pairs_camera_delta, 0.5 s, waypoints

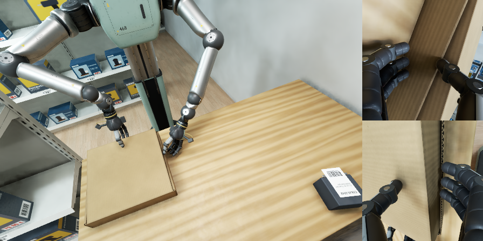R -319 109 883, 22 86 46, -23 -41 88, 57, tips 0 -40 145, 23 35 147, 0 35 146, -23 34 146. L -67 165 862, -44 89 14, -52 -13 -85, 40, tips 0 30 145, 23 -28 147, 0 -28 147, -23 -28 146. Base. Camera 805, -12 -66 -74

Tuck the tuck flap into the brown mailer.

R: position x=+2 y=+14 z=+22 rotation rx=+2.9 ry=-1.1 rz=+0.0 grip=-6 thumb thumb_x=+0 thumb_y=+6 thumb_z=+0 index index_x=+0 index_y=+0 index_z=+0 middle middle_x=+0 middle_y=+0 middle_z=+0 ring ring_x=+0 ring_y=+1 ring_z=+0 | L: position x=-1 y=+2 z=+6 rotation rx=+0.8 ry=+0.7 rz=-0.4 grip=-15 thumb thumb_x=+0 thumb_y=-7 thumb_z=-1 index index_x=+0 index_y=+0 index_z=+0 middle middle_x=+0 middle_y=+0 middle_z=+0 ring ring_x=+0 ring_y=+0 ring_z=+0 | base forward=+0 left=+0 turn_left=+0.0
